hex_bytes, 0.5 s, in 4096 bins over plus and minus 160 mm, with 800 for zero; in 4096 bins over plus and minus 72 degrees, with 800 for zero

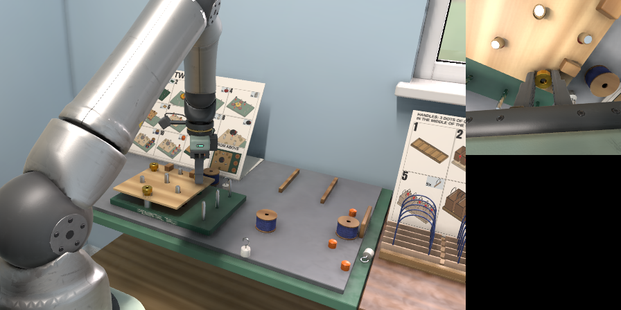R -66 459 973, 0 100 0, -10 0 100, 22. Base. Camera 539, 2 38 93, 100 -5 0

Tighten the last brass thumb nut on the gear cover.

800800800801800DBFFFF800800800
